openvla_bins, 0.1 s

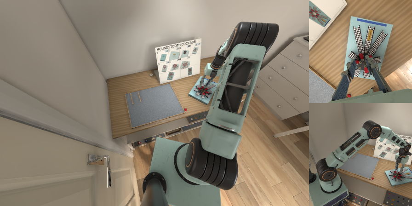R 406 -154 843, 2 49 87, 98 14 -10, 36. Base. Camera 731, 0 -52 -86

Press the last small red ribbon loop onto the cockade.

115 140 120 126 138 147 88 128 128 128
